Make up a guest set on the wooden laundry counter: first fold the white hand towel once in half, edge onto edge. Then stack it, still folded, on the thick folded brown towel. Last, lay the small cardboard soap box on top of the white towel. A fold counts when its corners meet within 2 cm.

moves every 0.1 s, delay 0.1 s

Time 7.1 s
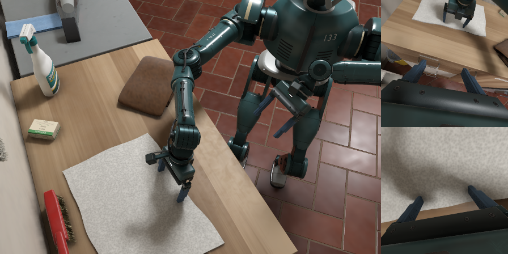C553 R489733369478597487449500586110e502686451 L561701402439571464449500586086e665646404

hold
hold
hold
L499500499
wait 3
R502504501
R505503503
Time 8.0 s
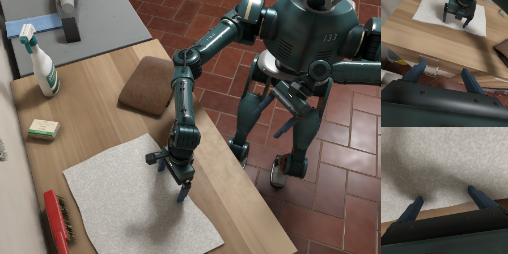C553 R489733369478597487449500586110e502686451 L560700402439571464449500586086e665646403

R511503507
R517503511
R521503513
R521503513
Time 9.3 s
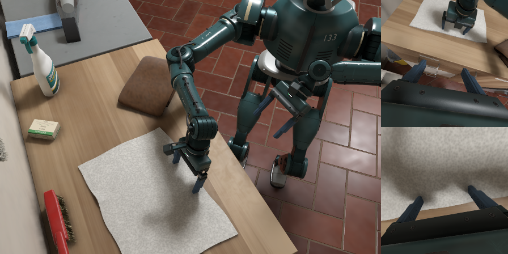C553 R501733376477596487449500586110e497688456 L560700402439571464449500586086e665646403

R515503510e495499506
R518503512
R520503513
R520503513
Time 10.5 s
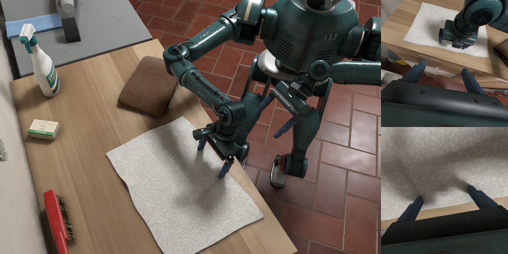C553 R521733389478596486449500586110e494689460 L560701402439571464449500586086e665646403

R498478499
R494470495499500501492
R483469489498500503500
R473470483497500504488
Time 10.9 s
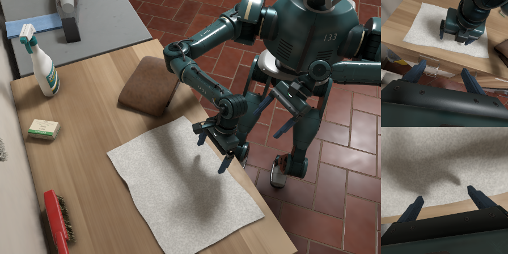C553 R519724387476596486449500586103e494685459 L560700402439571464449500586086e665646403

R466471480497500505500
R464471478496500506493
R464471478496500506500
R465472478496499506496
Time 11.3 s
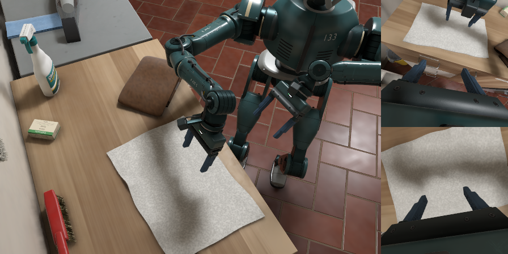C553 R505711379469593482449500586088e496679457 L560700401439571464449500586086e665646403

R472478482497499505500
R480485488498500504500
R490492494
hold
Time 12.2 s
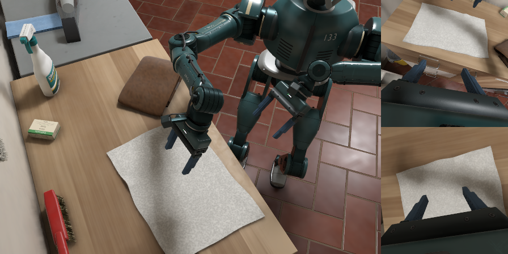C553 R494703372463590478448500586085e499674455 L559701401439571464449500586086e664646403

R475526481496499506500 L456520484499499500500
R474528480495499507500e503509495 L453521483499499500500
R473529479495499507500e505512495 L452521483500498500500
R473527479495499508500e507514494 L456522483
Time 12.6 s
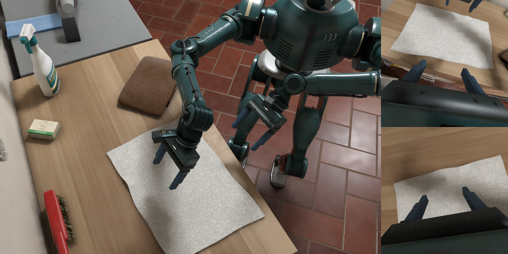C553 R484714364456586473448500585085e500678453 L542709394440571463448500585086e646652402

R473527480495500507500e509514491 L461523485
R477525481495499506500 L471524487
R480525484496499506500 L479526489
R488520490 L484526490
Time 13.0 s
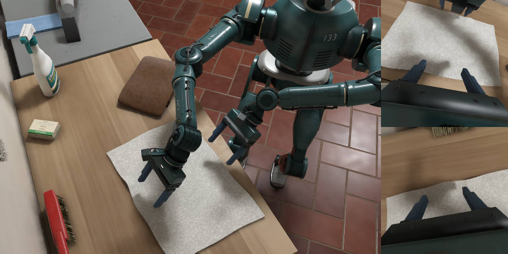C553 R474724357449580468447500585085e504684449 L527718389441571462446500584086e631662404

R496515496 L487525492
R499510499 L492521495
R501508500 L496516498
R500505500 L499511499
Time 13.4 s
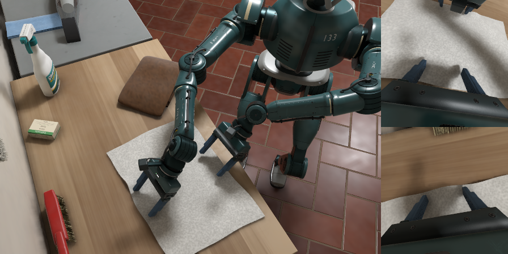C553 R470732354446577466446500584085e507687447 L520729384441571462447500585086e625670405

R500504500 L500508500500500501497
L500508500500500500508
hold
hold
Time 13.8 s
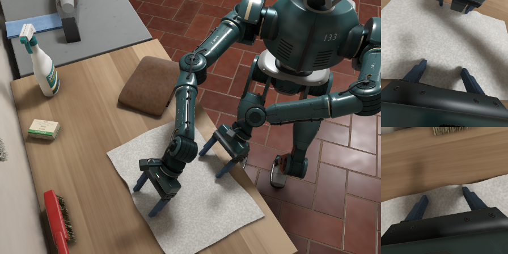C553 R470732354446576465446500584085e507688447 L520731384439570462447500585084e625671404

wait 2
R500503500 L500505500
R500503500500500499490 L500503500501500499490
R500503500500500499490 L500503500501500499490
R500503500500500499490 L500503500501500499490
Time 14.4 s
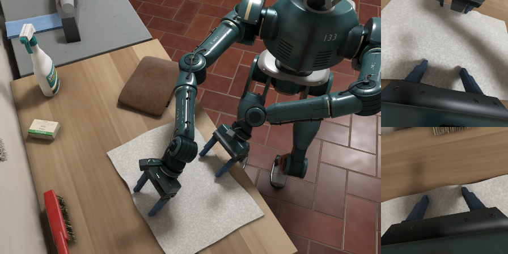C553 R470732354446576465446500584076e506688448 L520731384440570462447500585075e625671405

R500503500500501499490 L500503499501500499490
R500503500500501499490 L500503499500500499490
R500503499500500500490 L500503500500500499490
R500503499500500500490 L500503500500499499490
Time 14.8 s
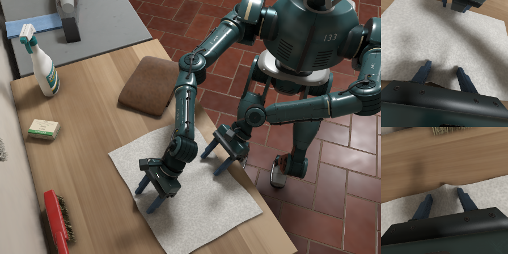C553 R470732354445576465446500584057e506688448 L520731384440570462447500585058e625671405

R500503500501500499490 L500503500501499500490
R500503500501500499490 L500503500501500500490
R500503500500500499490 L501504500500500499490
R500503500500500500490 L501504500500500499490
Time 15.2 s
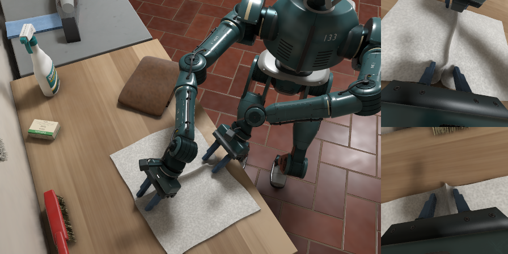C553 R470732354445576465446500584038e507688447 L520731384440570462446500584039e625671405

R500503500500500500490 L500503500501500499490
R500503499500500499490 L500503499501500499490
R500503500500500499490 L500504500500500499490
R500503500501500499490 L501504500500500499490
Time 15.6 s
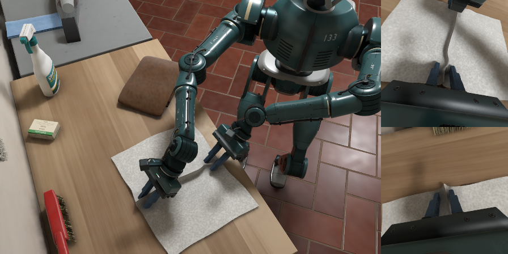C553 R470732354446576465446500584019e506688448 L520731384440570462446500584021e624671405

R500503500501500500491 L501503500501500499491
R500502499500500500493 L501503500501500499492
R500502499500500499495 L500504500501500500494
L500504501500500500495
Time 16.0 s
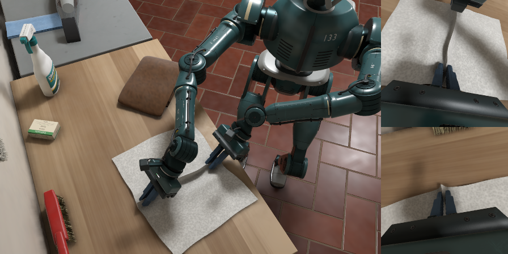C553 R470732354445576465446500584005e506688448 L520731384440570462446500584007e624671405

hold
R500503499500500500500 L500504501
L500504501501500499500
hold
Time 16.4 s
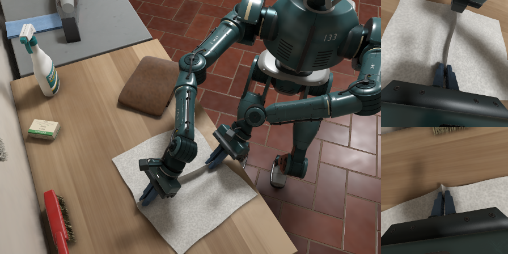C553 R470732354446576465446500584005e506688447 L520731384440570461446500584007e625671405

hold
R500496501499500499500 L500498502
R500488502497500498500 L500489503500500499500
R500473504494500496500 L501475505
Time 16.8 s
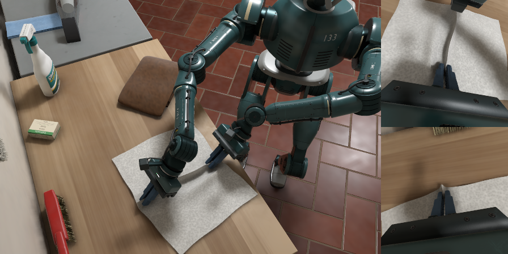C553 R470731354446576464446501584005e506688448 L520730384440571462446500584006e624671405

R501461505491500494500 L501462506499500499500
R502452506490500493500 L501454506498500498500
R502451505489500493500 L501452506498500498500
R505451499489500493500e491482510 L505452501498500499500
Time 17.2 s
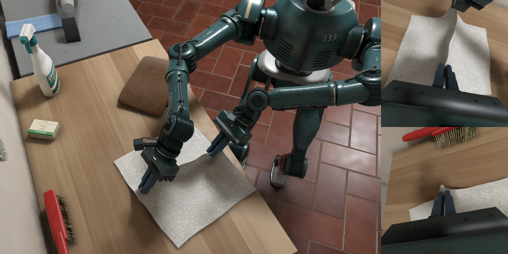C553 R471715356453576455447516583005e498683454 L520714387442571460446503584006e626663406

R509452493490500493500e499481503 L509453493498501499500e512475504
R515453484490500494500e508481493 L514454484e515478501
R519454478490500494500 L518454478498500499500
R521456474490500494500 L521457475
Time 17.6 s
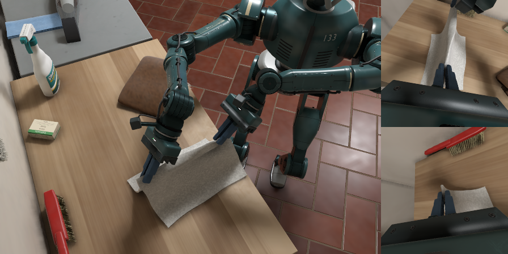C553 R475695352460572444450534580005e497675456 L524694383442571459447505584006e630652408

R520458474490500495500 L520458475498500498500
R516470480491500496500 L517470479
R512486486493500496500 L511486485499500499500
R504510494496500497500 L504510495
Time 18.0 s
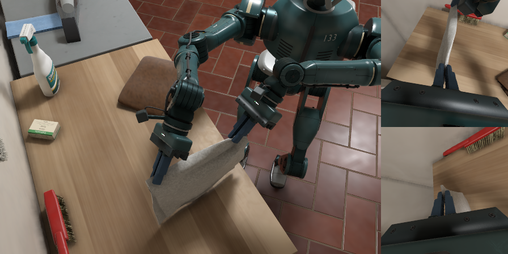C553 R482681343464568436452546575005e506668449 L532680374444571457447508584006e637648407

R499530503 L498530503
R492541511500500500500 L493541511
R489542516502500501500 L490543516
R487540520504500503500 L488540521
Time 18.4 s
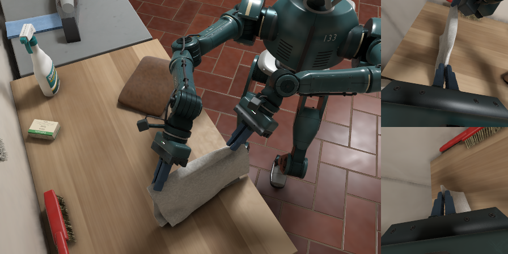C553 R482692344466567434453549574005e501675452 L531692376444571457447508584006e637651405

R485537523506500504500e481513520 L486536524
R484535526507500504500 L484534526
R483533527508500504500 L483533528
R482531528508500505500 L483531528
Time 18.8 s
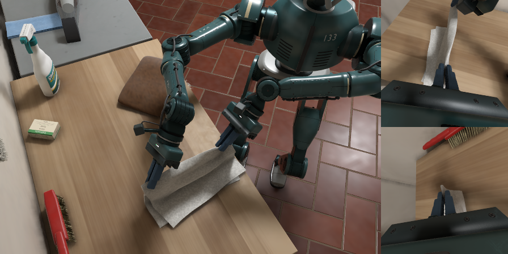C553 R476706353462569439451541577005e493681460 L526705384444571457446509584006e631655406

R481528528508500505500 L483527529
R482525529508500504500 L482524529
R482522529507500504500 L482522529
R482521528507500504500 L483521528
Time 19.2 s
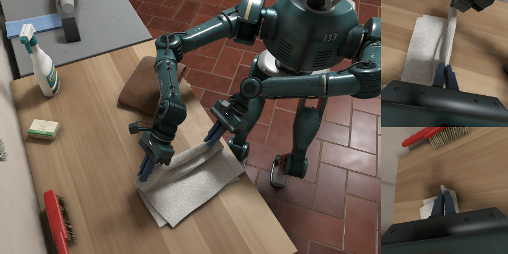C553 R468719366457574447448528581005e487685469 L517718398444571457447508584006e621660410

R483520526507500504500 L485519526
R488514519505500503500 L489513519
R492509512503500502500 L493508512
R497504505 L497504505
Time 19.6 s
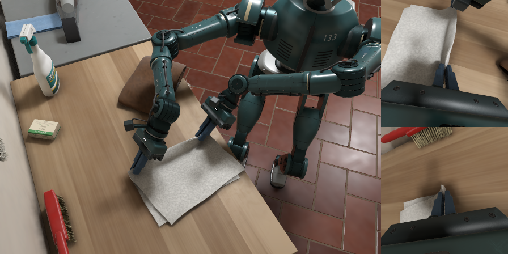C553 R462726376454575453447519583005e483687476 L511725407444571457446509584006e613664415

L499502502
hold
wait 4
L501500501
R500500500501500501500
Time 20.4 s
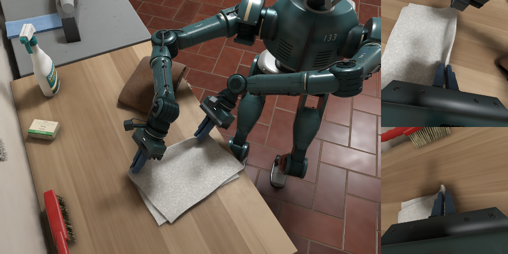C553 R461726377453575454447518583005e483688477 L511726408444571457447508584006e612664415

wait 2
L500500500
hold
R499500500500500500530
hold
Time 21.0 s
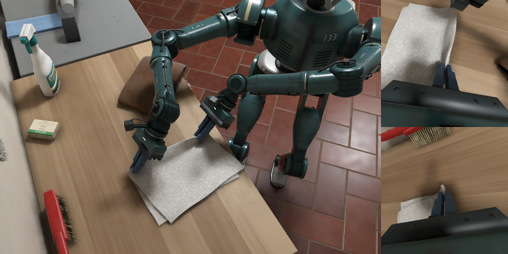C553 R461726377453575454447517583005e483688477 L511726408444571457447509584006e612664415

hold
hold
hold
hold
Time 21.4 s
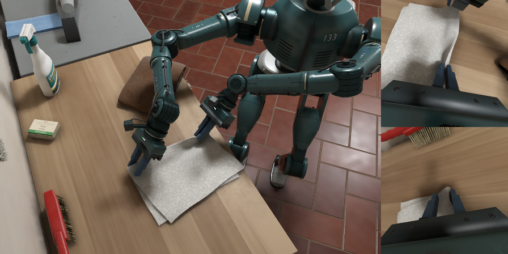C553 R461726377453575454447517583031e483688477 L511726408444571457447508584006e612664415

R501499501500500499500
R502493503500500498500
R503486507500499497504
R505478512500498495500
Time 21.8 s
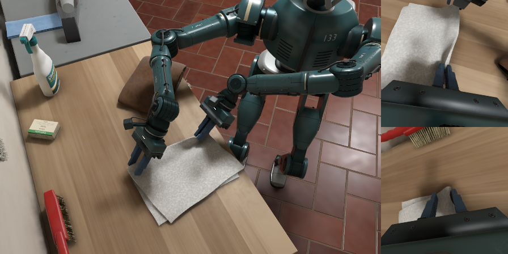C553 R462724377454576454447518583035e483687477 L511726408444571457447508584006e612664415

R508474517501497493506
R514478519501496490500
R520486519501495487500
R525493518502494484500e494495516
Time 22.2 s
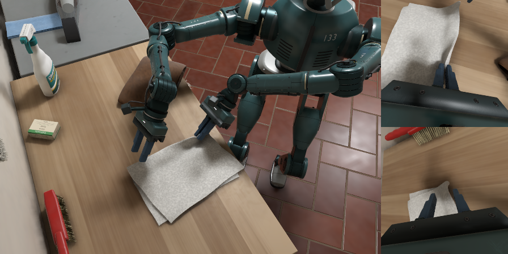C553 R466715384466581453446524581041e480684483 L511726408444571457447508584006e612664415

R527497518502493482500e495496516
R529498519502493482500
R529499520502493482503 L500500500
R529499519502493482500
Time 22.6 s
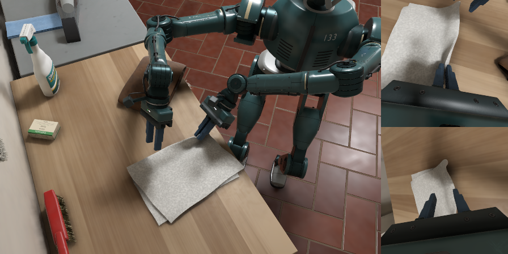C553 R478714392491588453446535576042e478683490 L511726408444571457447508584006e612664415

R529499518502493482500
R528501518503493482500
R527503517502493481500
R525505516502493481500
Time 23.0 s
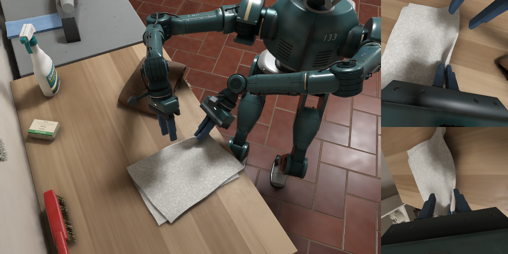C553 R490714400519588456449547572044e477684496 L511726408444571457447508584006e612664415

R523506515502493482500
R519505512502495486500
R513504508501496490500
R507502504
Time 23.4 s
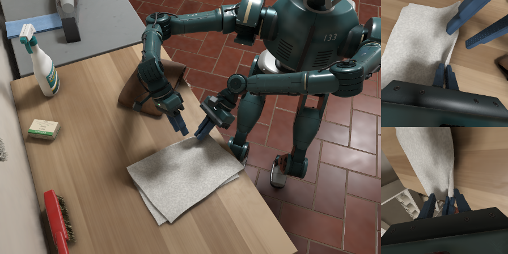C553 R498716405540583461455556570044e476687500 L511726408444571457447508584006e612664415

R502501501500499498500
hold
hold
R502506499
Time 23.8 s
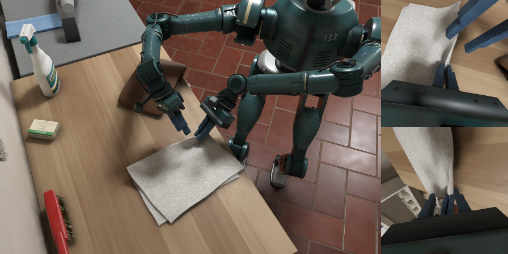C553 R500716406545580462456558569044e476687501 L511726408444571457447508584006e612664415

R504512498500500500495
R506516496
R507517495
R508517495
